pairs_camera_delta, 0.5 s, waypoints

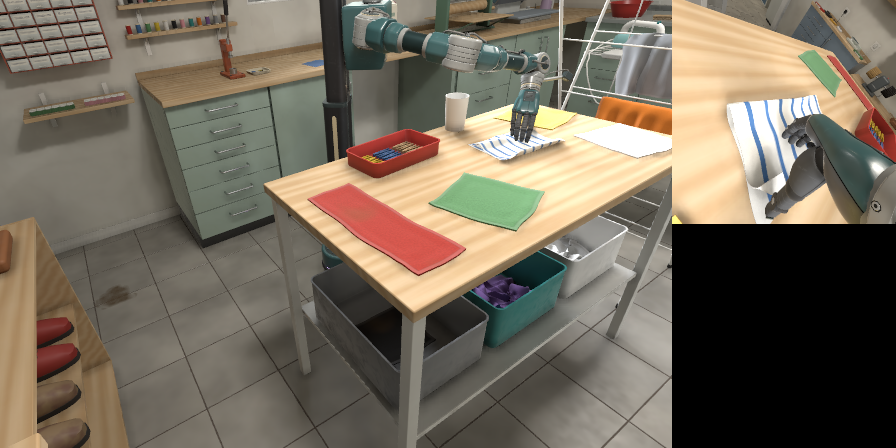R 640 -303 1361, 7 83 55, -42 53 -74, 91, tips 6 -16 120, 21 90 125, 4 88 124, -12 90 122, -27 92 108. Camera 1379, -6 -84 -54

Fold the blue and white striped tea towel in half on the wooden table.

position x=+4 y=-33 z=+1 rotation rx=+10.5 ry=+2.2 rz=-4.7 grip=+1 thumb thumb_x=+0 thumb_y=+0 thumb_z=+0 index index_x=+0 index_y=+0 index_z=+0 middle middle_x=+0 middle_y=+1 middle_z=+1 ring ring_x=-1 ring_y=+0 ring_z=+0 little little_x=+0 little_y=+0 little_z=+0
